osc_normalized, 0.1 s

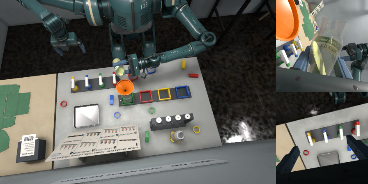R 287 -346 286, 0 0 -100, 0 100 0, 110. L 405 -124 252, 9 -99 -6, -44 -9 89, 49. Base. Camera 826 -50 1021, -34 3 -94, 13 99 -1

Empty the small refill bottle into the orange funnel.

[0.000, 0.000, 0.000, 0.000, 0.000, 0.000, -1.00, 0.000, 0.000, 0.000, 0.000, 0.000, 0.000, 0.27, 0.000, 0.000, 0.000]
